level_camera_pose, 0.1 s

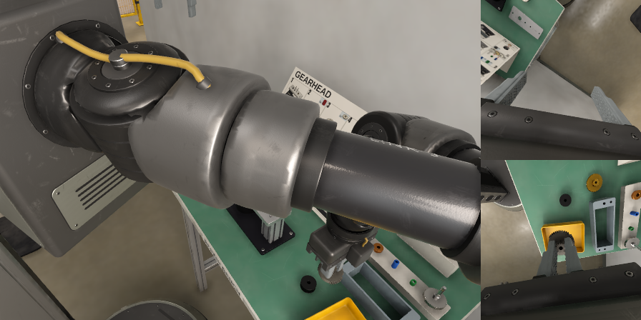R 163 540 299, 0 100 0, 84 0 54, 14. L -178 298 927, 0 100 0, -83 0 55, 110. Base. Camera 1554, 0 68 73, 100 0 0
R541635325500600500584500554014 L456574482500600500417500555110 B500500500

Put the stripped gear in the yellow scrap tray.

R546640314500600500584500554000 L456575482
